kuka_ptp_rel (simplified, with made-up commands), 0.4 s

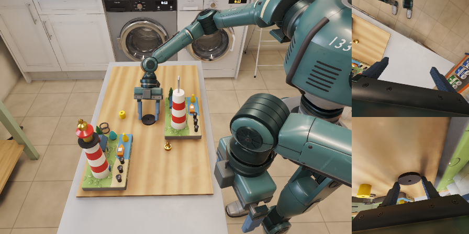R joints 47 54 -68 74 109 -52 -71, 512 -275 879, 20 59 -79, -94 33 1, 57. L joints 124 53 -117 111 -71 84 -128, 420 240 1149, 0 0 -100, 0 100 0, 110. Torso joints 503. Base. Camera 582 422 1595, -18 -67 -72, -96 27 -1

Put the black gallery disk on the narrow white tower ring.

R: PTP_REL {A1 2.97, A2 3.33, A3 0.44, A4 5.36, A5 -0.82, A6 -2.39, A7 4.83}
R: GRIP(47.0)
L: PTP_REL {A1 -0.08, A2 0.02, A3 -0.05, A4 0.05, A5 -0.09, A6 -0.10, A7 0.02}
